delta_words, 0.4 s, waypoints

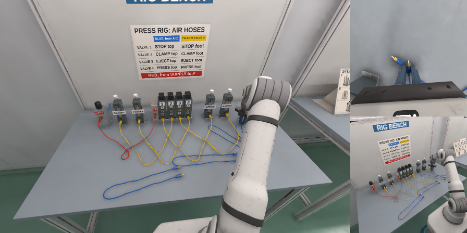R 424 612 680, 12 99 9, 56 1 -83, 13. Base. Head -6 40. Camera 1431, 0 64 77, 100 0 0

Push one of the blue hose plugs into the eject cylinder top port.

R down 1 near 1 tipaway 0 close 13 B500500500 E500500
